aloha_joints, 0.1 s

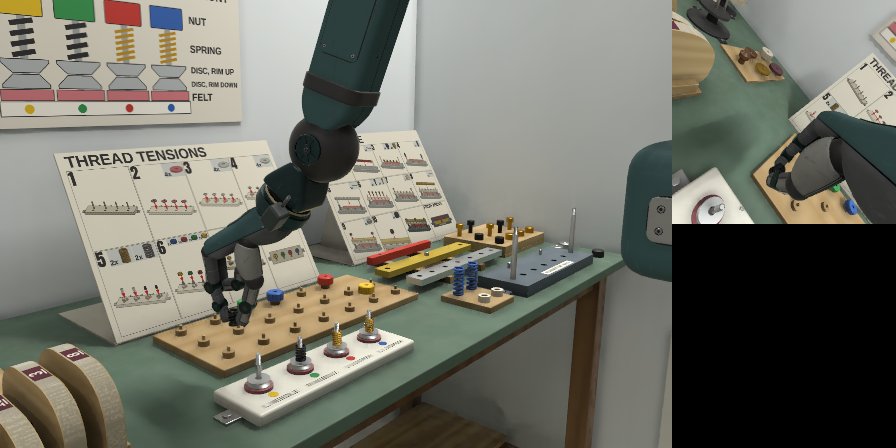R joints -19 49 111 -19 -1, 577 198 89, 3 0 -100, 94 34 2, 1, tips 15 35 124, 16 59 125, 6 44 66. Torso joints 736. Camera -17 574 341, 72 -66 -20, -68 -74 0
[-0.338, 0.851, 1.946, -0.326, -0.009, 0.01, 0.015, 0.035, 0.124, 0.016, 0.059, 0.125, 0.006, 0.044, 0.066, 0.736]

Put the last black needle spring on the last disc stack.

[-0.372, 0.818, 2.068, -0.410, -0.002, 0.00, 0.016, 0.040, 0.123, 0.016, 0.054, 0.124, 0.006, 0.044, 0.066, 0.736]
